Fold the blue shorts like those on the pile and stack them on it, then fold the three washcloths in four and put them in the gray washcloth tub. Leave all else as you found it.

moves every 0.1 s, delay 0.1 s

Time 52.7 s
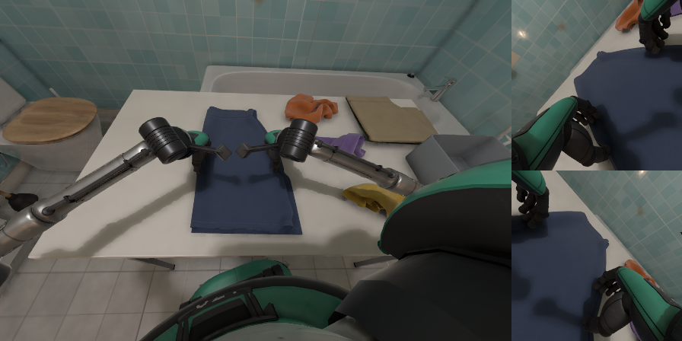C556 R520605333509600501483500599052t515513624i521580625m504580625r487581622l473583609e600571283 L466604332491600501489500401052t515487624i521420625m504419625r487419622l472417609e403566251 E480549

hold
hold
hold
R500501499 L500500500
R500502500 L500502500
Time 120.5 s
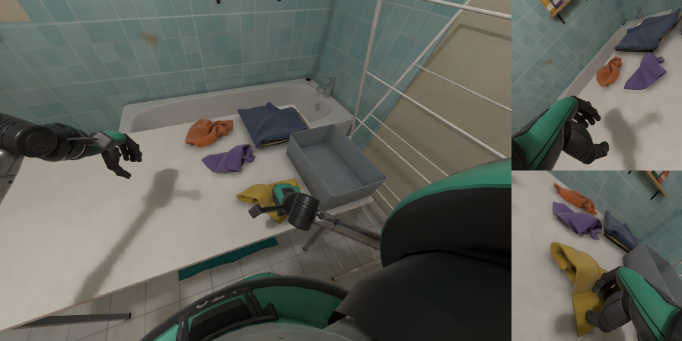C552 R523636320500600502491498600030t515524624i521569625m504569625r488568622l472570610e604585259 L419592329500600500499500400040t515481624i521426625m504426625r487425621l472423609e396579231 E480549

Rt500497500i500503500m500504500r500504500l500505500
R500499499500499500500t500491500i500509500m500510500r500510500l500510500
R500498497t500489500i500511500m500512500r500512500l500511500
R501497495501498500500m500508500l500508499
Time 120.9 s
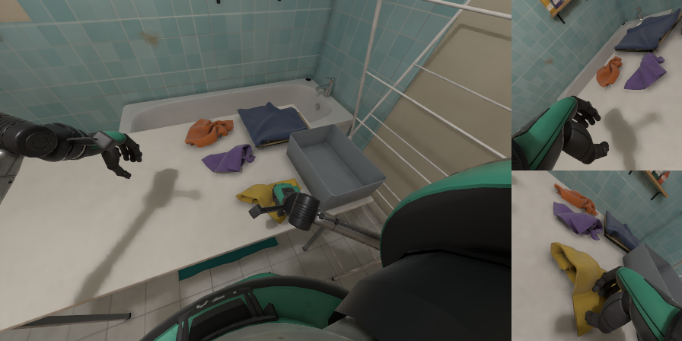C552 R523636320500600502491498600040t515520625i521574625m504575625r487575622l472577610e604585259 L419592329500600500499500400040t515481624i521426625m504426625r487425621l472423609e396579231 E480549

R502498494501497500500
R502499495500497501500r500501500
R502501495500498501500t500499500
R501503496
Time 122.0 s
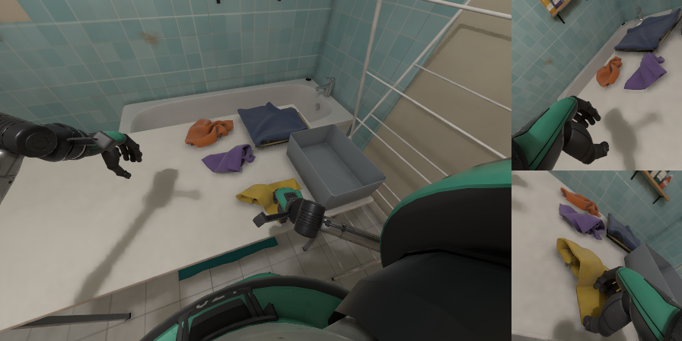C552 R524636317499600503487497599052t515513624i521580625m504580625r487581622l472583609e607582257 L419592329500600500499500400040t515481624i521426625m504426625r487425621l472423609e396579231 E480549

R500503500
R500504500
R500504500
R500504500
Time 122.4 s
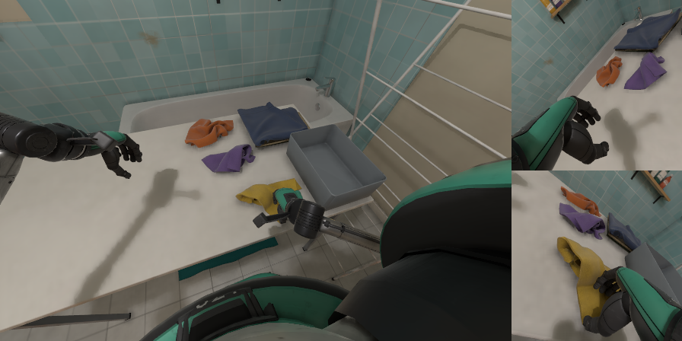C552 R524637317499600503487497599052t515513624i521580625m504580625r487581622l472583609e607582257 L419592329500600500499500400040t515481624i521426625m504426625r487425621l472423609e396579231 E480549

hold
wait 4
R501503500500500499500
R501503500499500499500t501501500
hold
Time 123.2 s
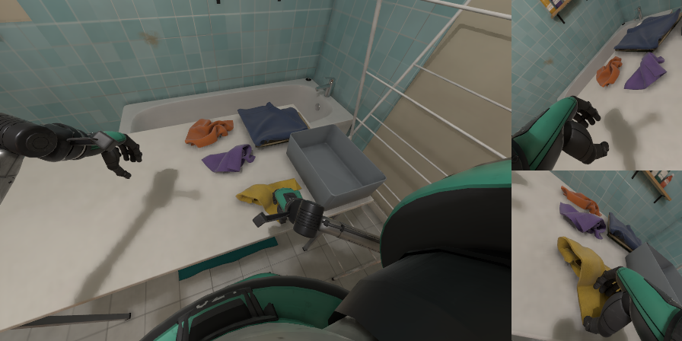C552 R524637317500600502486498599052t515513624i521580625m504580625r487581622l472583609e606582258 L419592329500600500499500400040t515481624i521426625m504426625r487425621l472423609e396579231 E480549

hold
R501504500m499500500
Ri499500500
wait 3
R501504500500500500500i500501501
Rm501501501
Rt501501501
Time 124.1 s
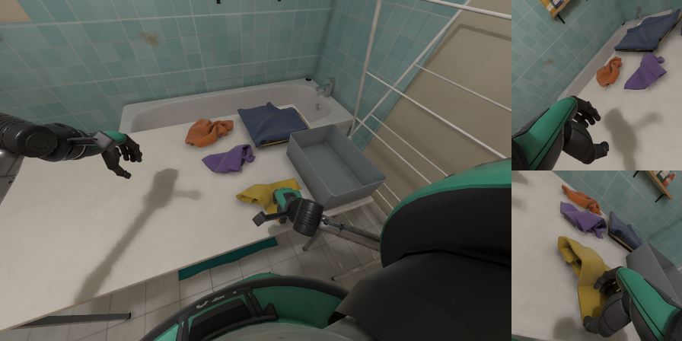C552 R524638317500600501486499599052t515513625i521580626m504580626r487581622l472583609e606582258 L419592329500600500499500400040t515481624i521426625m504426625r487425621l472423609e396579231 E480549

hold
Rm500501500
R500504500
Rt501501500
Ri501500499
hold
R501504500500500500500
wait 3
R501504500499500500500
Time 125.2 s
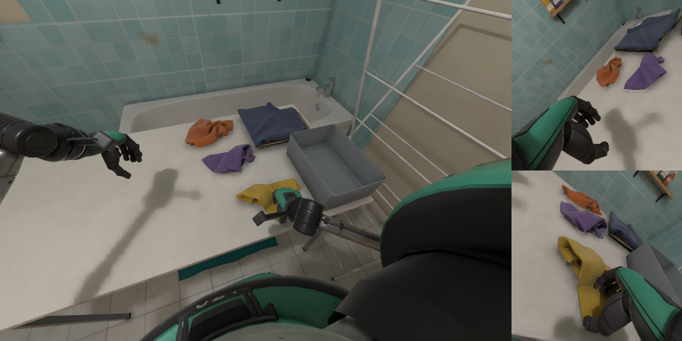C552 R524638317500600501486499599053t515513625i522581625m504581625r487581622l472583609e606582258 L419592329500600500499500400040t515481624i521426625m504426625r487425621l472423609e396579231 E480549

Rt501501499
Ri499500500
Rm500499500
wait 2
Rt501501501i500499501m500500501
hold
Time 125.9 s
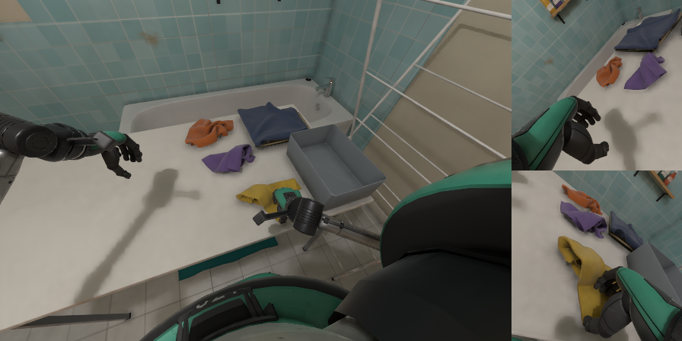C552 R524638317499600500486500599052t515513624i521580626m504580625r487581622l472583609e606582258 L419592329500600500499500400040t515481624i521426625m504426625r487425621l472423609e396579231 E480549

hold
Rt500505500i500495500m500495500r500495500l500493500
Ri500494500
Rm500495500r500495500l500493500
Rt500505500i500494500m500495500r500495500l500496500
Rm500495500r500495500
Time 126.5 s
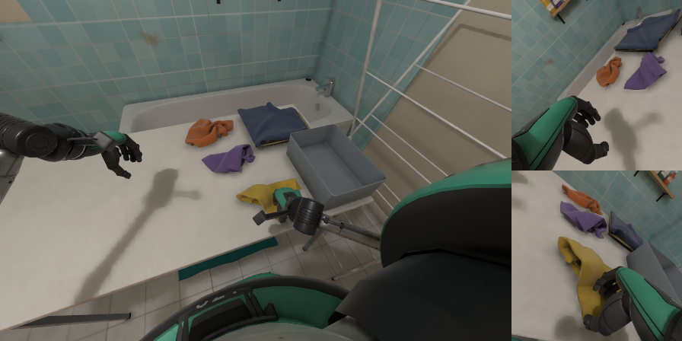C552 R524638317499600500486500599045t515516624i521576626m504576625r488576622l472576609e606582258 L419592329500600500499500400040t515481624i521426625m504426625r487425621l472423609e396579231 E480549

Rt500504500
Rt500505500
Rt500508499i500494499m500498500r500496500l500496500
Rt502522495i500486497m500494499r500494500l500493500
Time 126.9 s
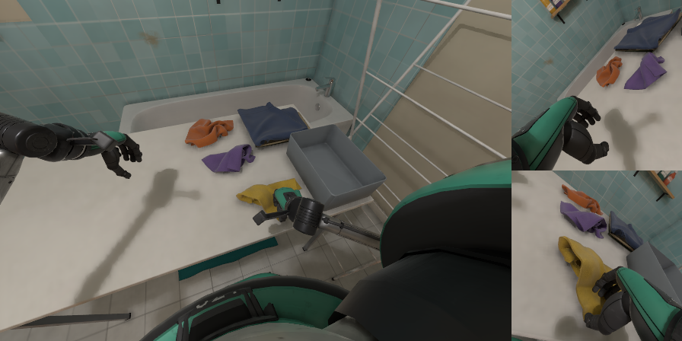C552 R524638317499600500486500599038t515519624i521572626m504571625r488571622l472574609e606582258 L419592329500600500499500400040t515481624i521426625m504426625r487425621l472423609e396579231 E480549

Rt503531490i500481494m500491497r500493500
Rt502521493i500487496m500493498r500494500l501494500
Rt500504499i500495499m500497500r500494500l501495500
Rt499497502i500498501l500496500
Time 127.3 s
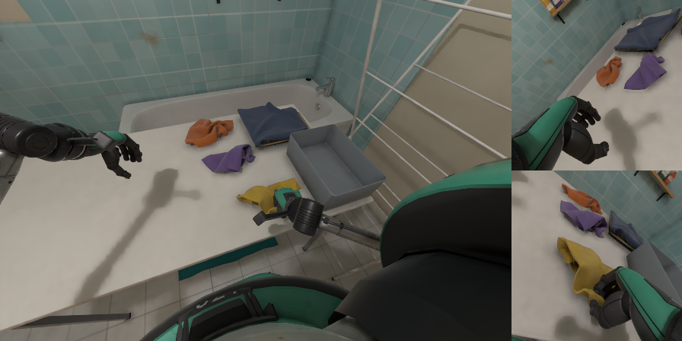C552 R524638317500600500486500599005t517541619i521559622m504563622r488564622l472566609e606582258 L419592329500600500499500400040t515481624i521426625m504426625r487425621l472423609e396579231 E480549

Rt499495503i500499501m500500502r500496500l500496500
Rt499495503i500499501r500497500l500496500
Rt499495502m500499501r500497500
Ri500500501r500497500l500497500
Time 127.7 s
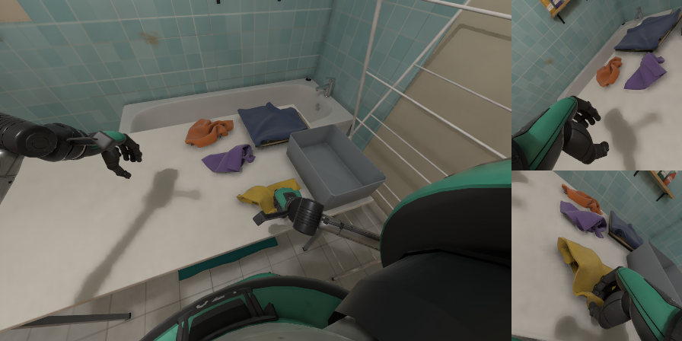C552 R524638317500600500486500599009t516536622i521558624m504562624r488558622l472560609e606582258 L419592329500600500499500400040t515481624i521426625m504426625r487425621l472423609e396579231 E480549

Rt500496501
R500503499t501506498i500495499m500497500
Rt502521492i499488496m500493498r500499500l500499500
Rt504534482i499481491m500490496
R500504499t504533482i499481491m501491496r500498500l500498500
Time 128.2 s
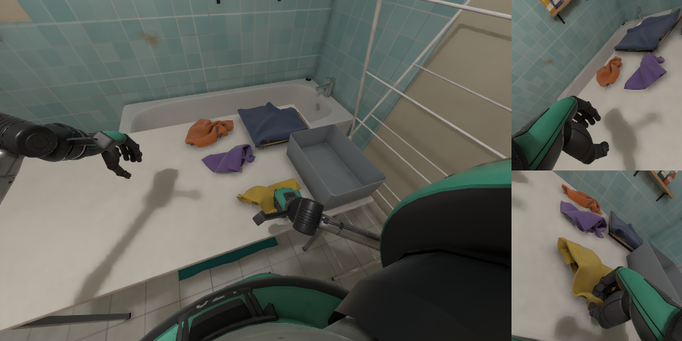C552 R524638317500600500486500599004t516538622i521555624m504558624r488556622l472558609e606582258 L419592329500600500499500400040t515481624i521426625m504426625r487425621l472423609e396579231 E480549

Rt504532482i498480491m501491497
Rt504532482i498480491r500498500l500498500
Rt505532482i499478491m500491497r500498500l500498500
Rt504534481i498478490m500490496r500497500l500497500
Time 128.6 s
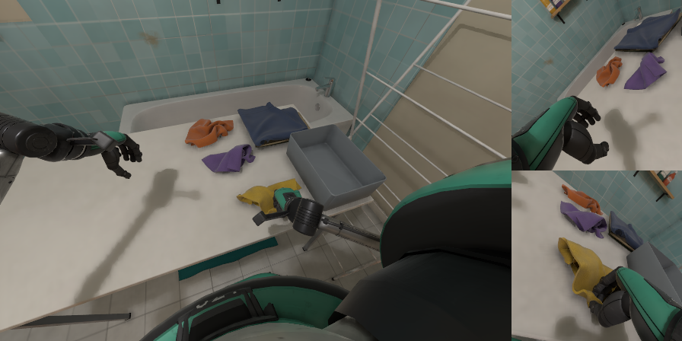C552 R524638317499600500486499599000t516540621i521555624m505556624r487554622l472555609e606583258 L419592329500600500499500400040t515481624i521426625m504426625r487425621l472423609e396579231 E480549

Ri498477490m500489496
R502504500t505535480i499477489r500497499l500498500
Ri498476489m501489495l500498500
R501504499t505536479m501489495r500498500
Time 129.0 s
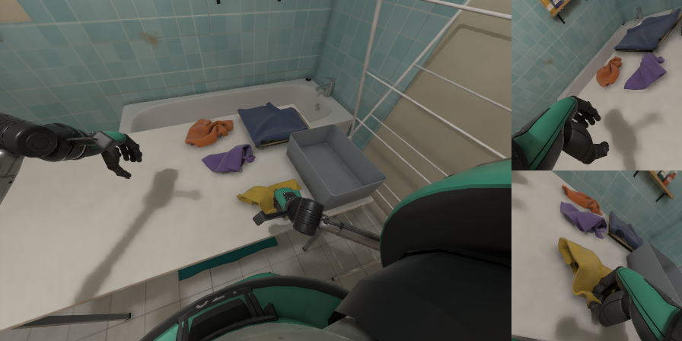C552 R524638317499600501486499599000t516540622i521554625m504555624r487550621l472552609e606582258 L419592329500600500499500400040t515481624i521426625m504426625r487425621l472423609e396579231 E480549

Ri498476488l501498500
Rt505537479i498476488m501488495r500498500
Ri497475488
Rl500499500
Rt505538478m501488494
Rr500499500
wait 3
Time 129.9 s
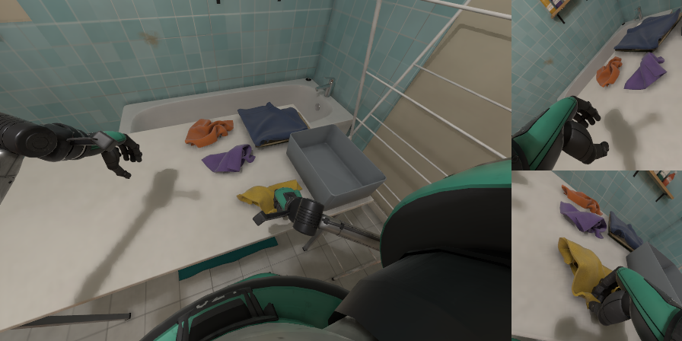C552 R524638317499600501486499599000t516539623i522554626m504554625r487548622l472550609e606582258 L419592329500600500499500400040t515481624i521426625m504426625r487425621l472423609e396579231 E480549

R500500500
R500499500
R500495501i497474487m501487494l500499500
R500491501r500499500
R500488501
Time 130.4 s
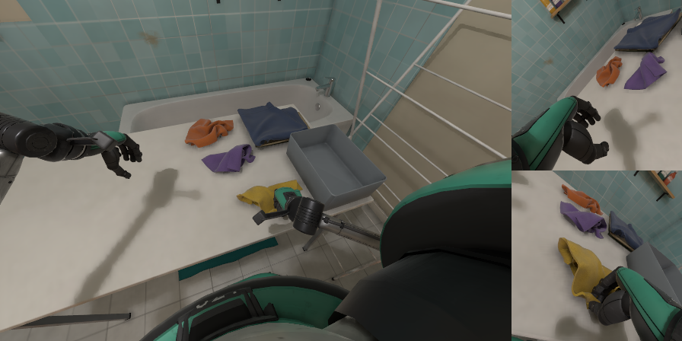C552 R524637317500600500486500599000t516540623i522554626m505554625r487548622l472549609e606582258 L419592329500600500499500400040t515481624i521426625m504426625r487425621l472423609e396579231 E480549

R499488501t505539477
R499491501
R500493501
R500496501
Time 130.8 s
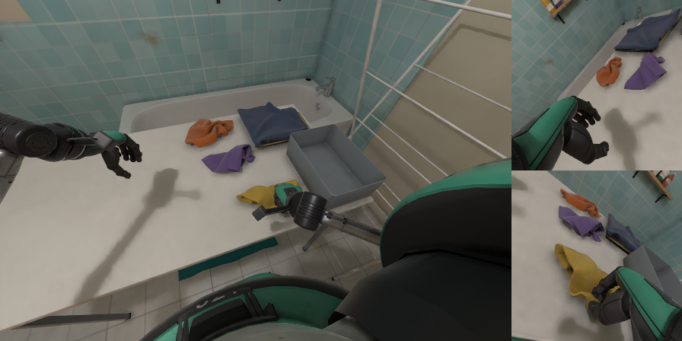C552 R524632317500600500486500599000t517540623i521554626m507554625r487547622l472549609e607582259 L419592329500600500499500400040t515481624i521426625m504426625r487425621l472423609e396579231 E480549

hold
Ri497473487
hold
hold
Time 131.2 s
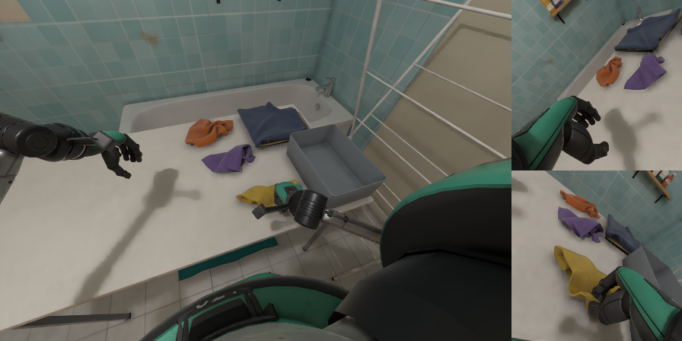C552 R524631318500600500486500599000t517539623i522554626m507554625r487547622l472549609e607582260 L419592329500600500499500400040t515481624i521426625m504426625r487425621l472423609e396579231 E480549

Rm498487493
hold
hold
Rt505540476i497473486
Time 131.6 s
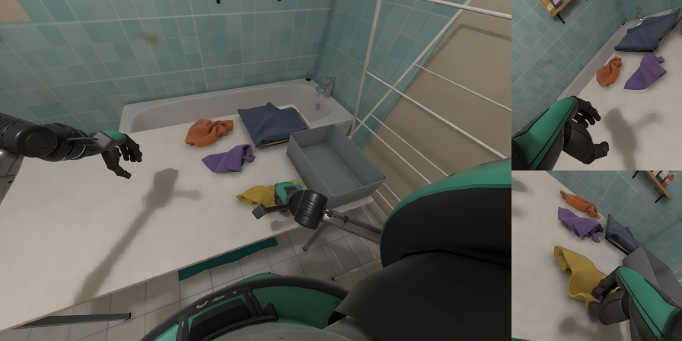C552 R524631318500600500486500599000t516539623i522554626m504554625r487547622l472549609e607582260 L419592329500600500499500400040t515481624i521426625m504426625r487425621l472423609e396579231 E480549

R498497502500499500500m501487493
R492492506500497499500
R485486512500495499500
R478479517500492500500
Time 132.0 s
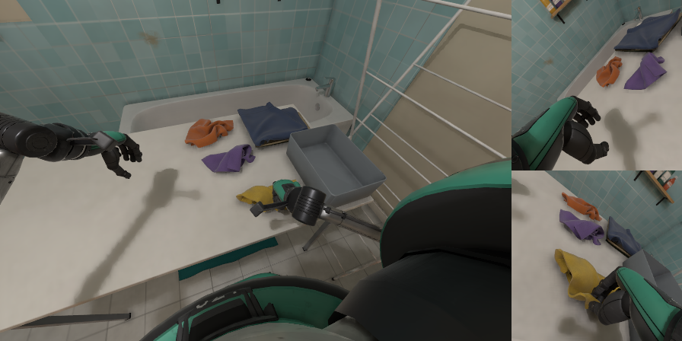C552 R522629320501600500483500599000t516539623i521554626m504553625r487547622l472549609e605583261 L419592329500600500499500400040t515481624i521426625m504426625r487425621l472423609e396579231 E480549

R475474519500490500500
R474472519499490500500
R475470518500490500500
R476469516501491501500
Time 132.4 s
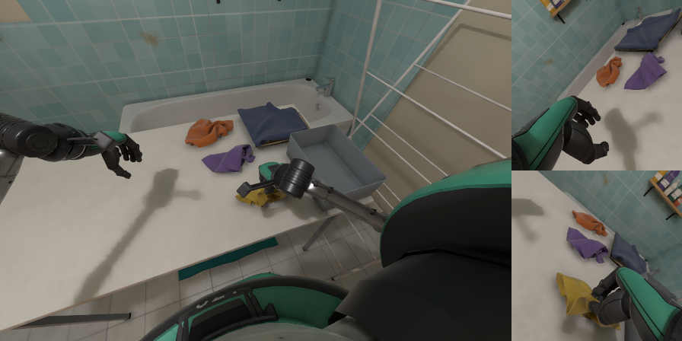C552 R510617329501600500468500595000t516539623i521554626m504553625r487547622l472549609e594589275 L419592329500600500500500400040t515481624i521426625m504426625r487425621l472423609e396579231 E480549

R477468514503493502500
R478467513503494502500
R478466512503495502500
R478465512503495502500
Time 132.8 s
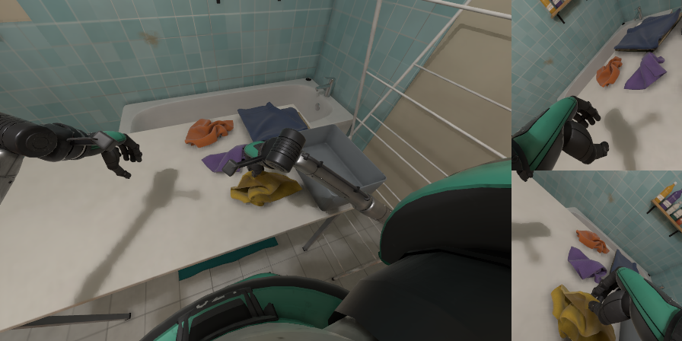C552 R500603335498600504460496591000t517539623i521554626m504553625r487547622l472549609e584590285 L419592329500600500500500400040t515481624i521426625m504426625r487425621l472423609e396579231 E480549

R479464511504494502500
R480464510504494502500
R480464509504495502500
R481463508504495502500
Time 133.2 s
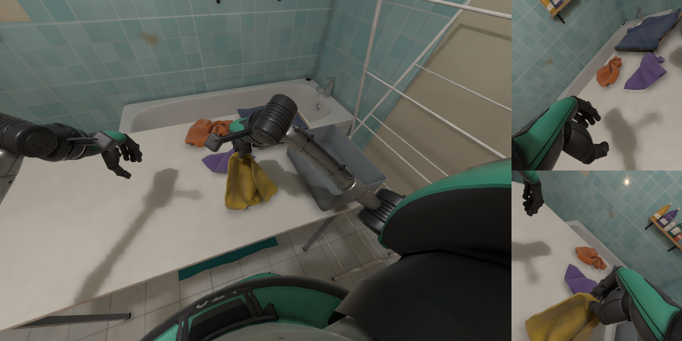C552 R492589339496600509453490588000t517539623i521554626m504553625r487547622l472549609e576589293 L419592329500600500500500400040t515481624i521426625m504426625r487425621l472423609e396579231 E480549

R482462508504495503500
R483462507505495504500
R484462506506495504500
R485461506506495504500e484484519
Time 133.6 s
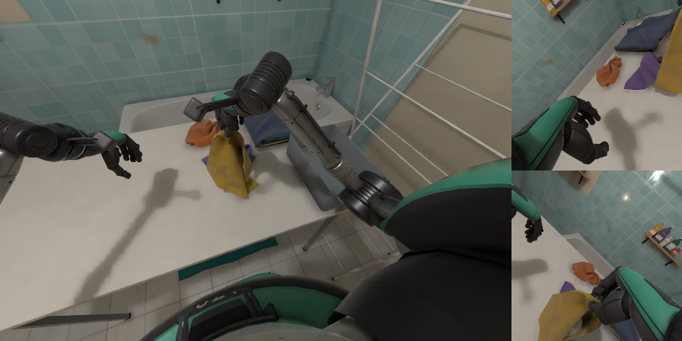C552 R483571343490598516447481582000t517540623i521554626m504553625r487547622l472549609e564584304 L419592329500600500499500400040t515481624i521426625m504426625r487425621l472423609e396579231 E480549

R484461505506495504500
R483462504506495504500
R482462502506495505500
R480463500506495505500
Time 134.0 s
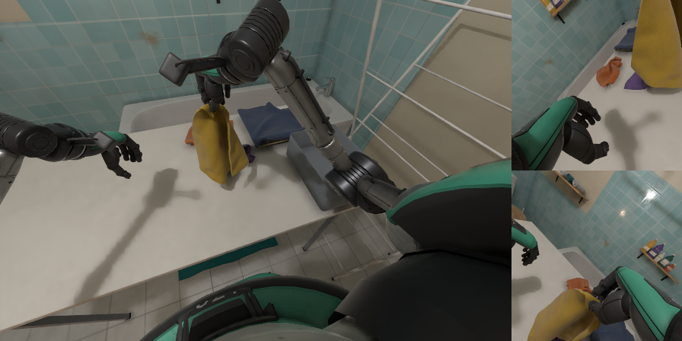C552 R475554346483596523442471576000t517540623i521554626m504553625r487547622l472549609e556577311 L419592329500600500499500400040t515481624i521426625m504426625r487425621l472423609e396579231 E480549

R481467499506496504500
R484475498504497504500
R490484499503498503500
R496492500
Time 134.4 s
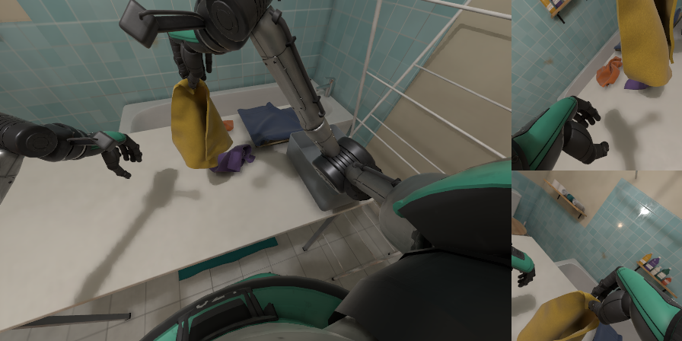C552 R469544345477593528440464572000t517540623i521555627m504553625r487547622l472549609e550572314 L419592329500600500499500400040t515481624i521426625m504426625r487425621l472423609e396579231 E480549

hold
hold
hold
R500500499
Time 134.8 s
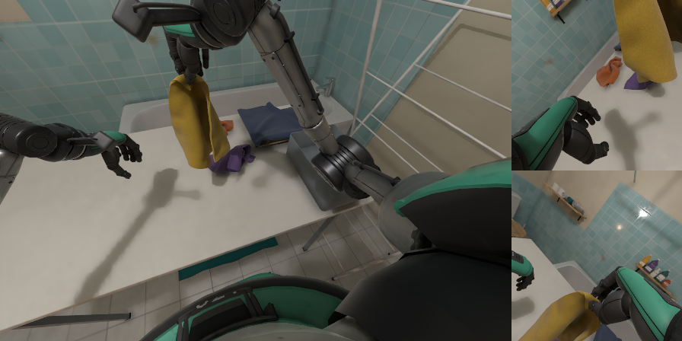C552 R468543346476593529440463571000t517540623i521555627m504553625r487547622l472549609e549571315 L419592329500600500499500400040t515481624i521426625m504426625r487425621l472423609e396579231 E480549

E511496
E534487
E562477
E576472
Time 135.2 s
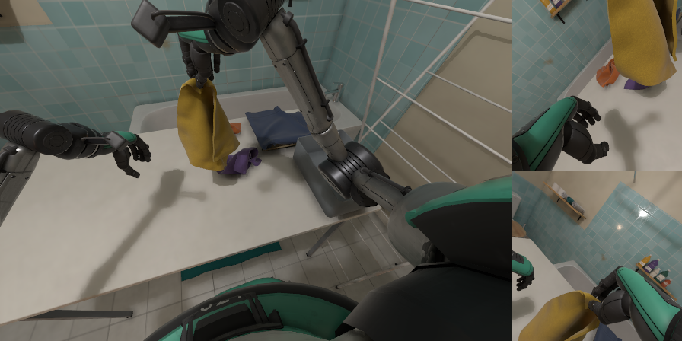C551 R473543347477593530444463574000t517540623i521555627m504553625r487547622l472549609e552572312 L423593332500600500495500400040t515481624i521426625m504426625r487425621l472423609e396579235 E484547

E568475
hold
hold
hold
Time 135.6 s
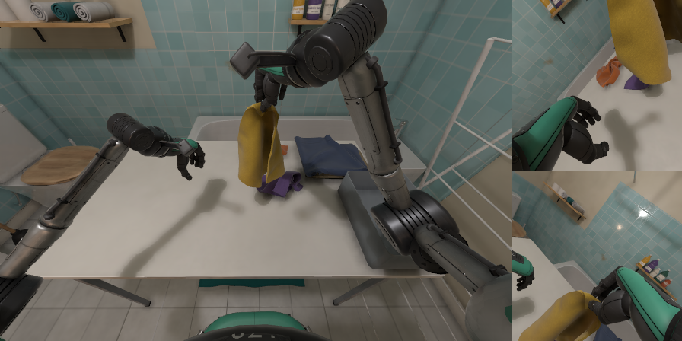C545 R504547347487593535466463586000t517540623i521555627m504553625r487547622l472549609e571575292 L452596347500600500468500405040t515481624i521426625m504426625r487425621l472423609e399583261 E499542

hold
hold
hold
hold
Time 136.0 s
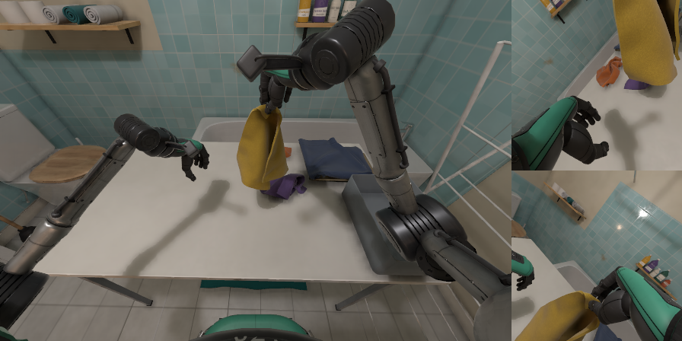C544 R507547347487593535468463587000t517540623i521555627m504553625r487547622l472549609e572575290 L455596348500600500465500406040t515481624i521426625m504426625r487425621l472423609e400583264 E500541

hold
hold
hold
hold
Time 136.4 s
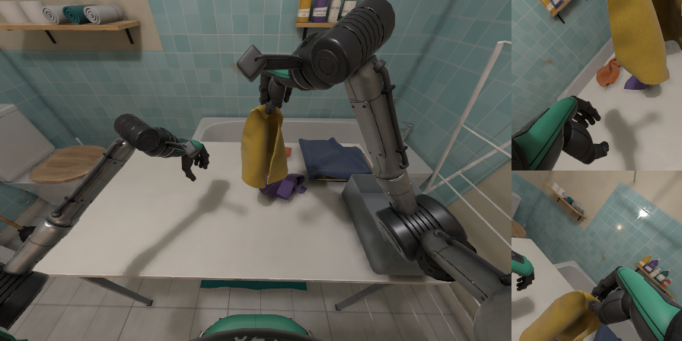C544 R507547347487593535468463587000t517540623i521555627m504553625r487547622l472549609e572575290 L455596348500600500465500406040t515481624i521426625m504426625r487425621l472423609e400583264 E500541

hold
hold
hold
hold
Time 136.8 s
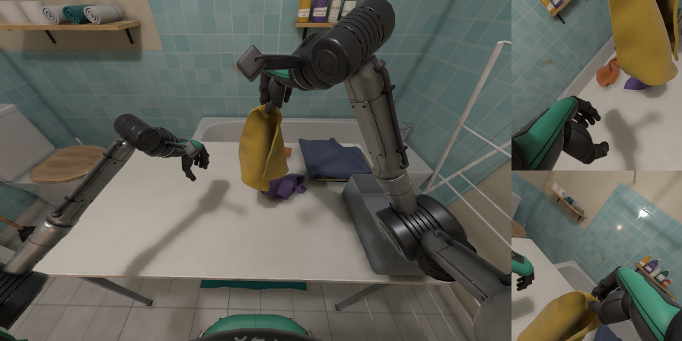C544 R507547347487593535468463587000t517540623i521555627m504553625r487547622l472549609e572575290 L455596348500600500465500406040t515481624i521426625m504426625r487425621l472423609e400583264 E500541

hold
hold
hold
hold
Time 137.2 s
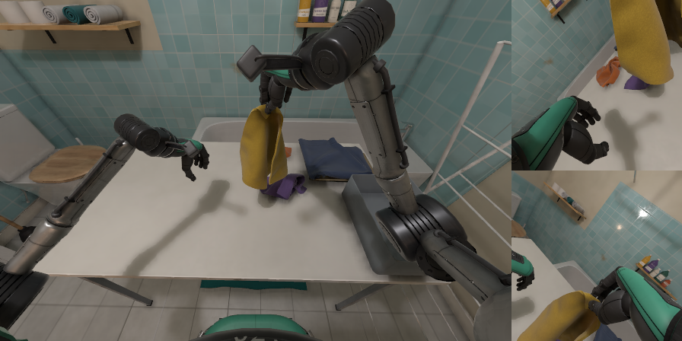C544 R507547347487593535468463587000t517540623i521555627m504553625r487547622l472549609e572575290 L455596348500600500465500406040t515481624i521426625m504426625r487425621l472423609e400583264 E500541

hold
hold
hold
hold
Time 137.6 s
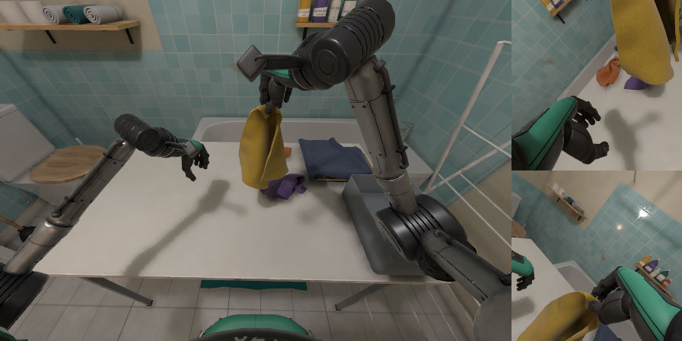C544 R507547347487593535468463587000t517540623i521555627m504553625r487547622l472549609e572575290 L455596348500600500465500406040t515481624i521426625m504426625r487425621l472423609e400583264 E500541

hold
hold
hold
hold
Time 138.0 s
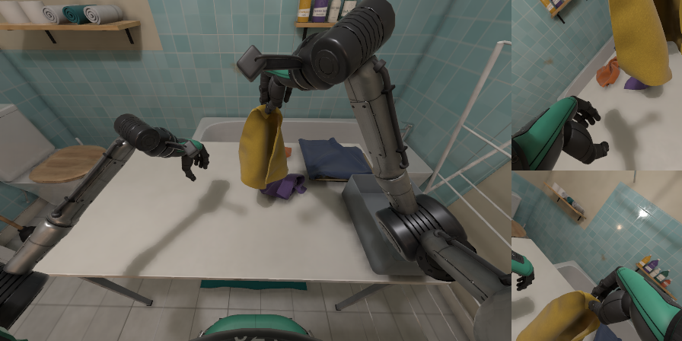C544 R507547347487593535468463587000t517540623i521555627m504553625r487547622l472549609e572575290 L455596348500600500465500406040t515481624i521426625m504426625r487425621l472423609e400583264 E500541

hold
hold
hold
hold
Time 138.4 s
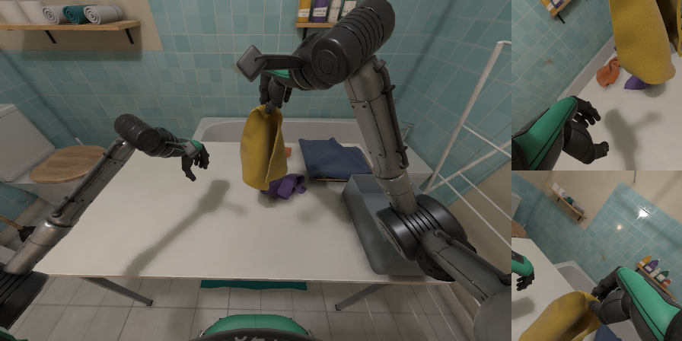C544 R507547347487593535468463587000t517540623i521555627m504553625r487547622l472549609e572575290 L455596348500600500465500406040t515481624i521426625m504426625r487425621l472423609e400583264 E500541

hold
hold
hold
hold
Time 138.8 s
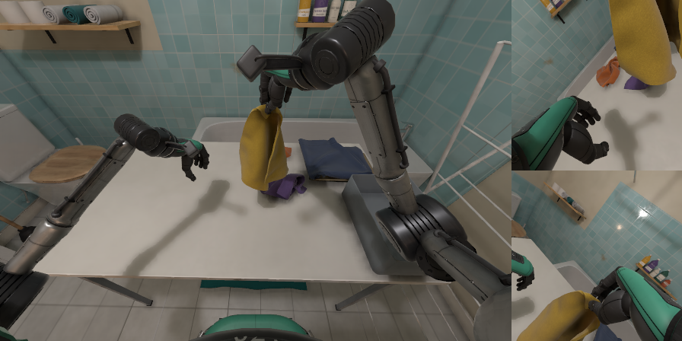C544 R507547347487593535468463587000t517540623i521555627m504553625r487547622l472549609e572575290 L455596348500600500465500406040t515481624i521426625m504426625r487425621l472423609e400583264 E500541

hold
hold
hold
hold
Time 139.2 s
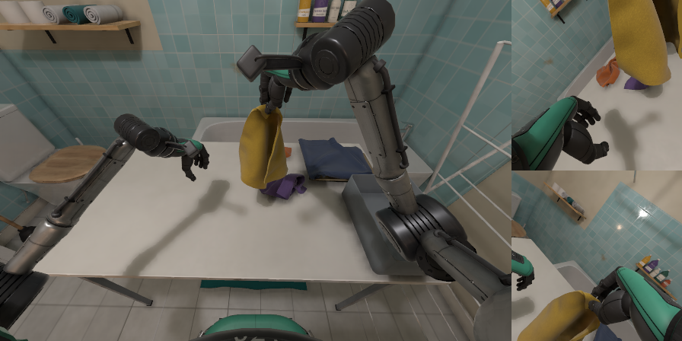C544 R507547347487593535468463587000t517540623i521555627m504553625r487547622l472549609e572575290 L455596348500600500465500406040t515481624i521426625m504426625r487425621l472423609e400583264 E500541

hold
hold
hold
hold
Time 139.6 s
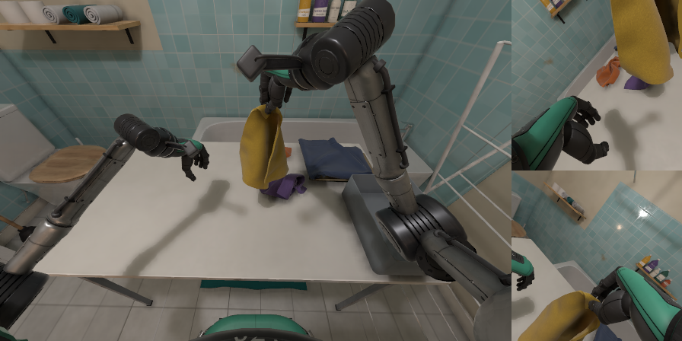C544 R507547347487593535468463587000t517540623i521555627m504553625r487547622l472549609e572575290 L455596348500600500465500406040t515481624i521426625m504426625r487425621l472423609e400583264 E500541

hold
hold
hold
hold
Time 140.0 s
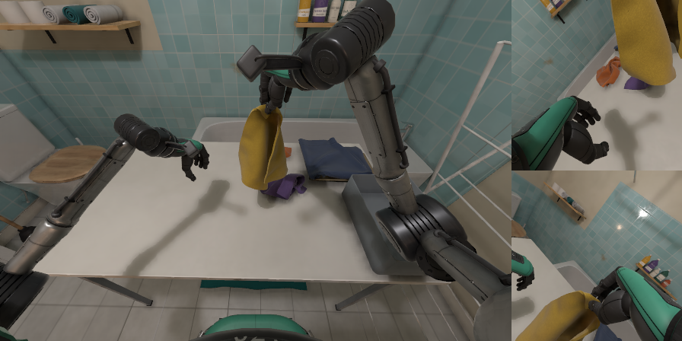C544 R507547347487593535468463587000t517540623i521555627m504553625r487547622l472549609e572575290 L455596348500600500465500406040t515481624i521426625m504426625r487425621l472423609e400583264 E500541

hold
hold
hold
hold
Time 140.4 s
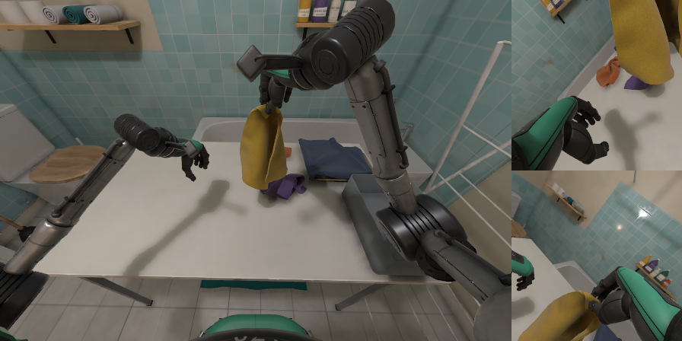C544 R507547347487593535468463587000t517540623i521555627m504553625r487547622l472549609e572575290 L455596348500600500465500406040t515481624i521426625m504426625r487425621l472423609e400583264 E500541

hold
hold
hold
hold
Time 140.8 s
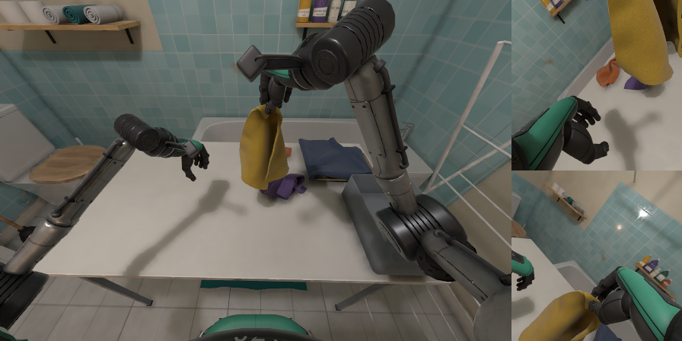C544 R507547347487593535468463587000t517540623i521555627m504553625r487547622l472549609e572575290 L455596348500600500465500406040t515481624i521426625m504426625r487425621l472423609e400583264 E500541

hold
hold
hold
hold
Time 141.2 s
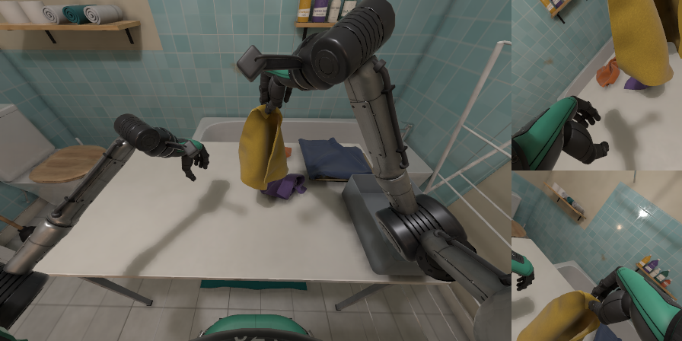C544 R507547347487593535468463587000t517540623i521555627m504553625r487547622l472549609e572575290 L455596348500600500465500406040t515481624i521426625m504426625r487425621l472423609e400583264 E500541

hold
hold
hold
hold
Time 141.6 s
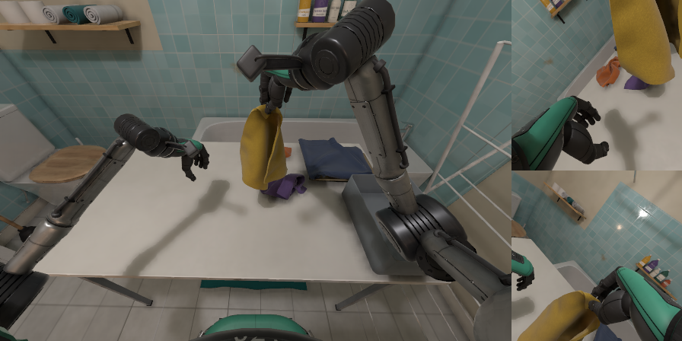C544 R507547347487593535468463587000t517540623i521555627m504553625r487547622l472549609e572575290 L455596348500600500465500406040t515481624i521426625m504426625r487425621l472423609e400583264 E500541

hold
hold
hold
hold
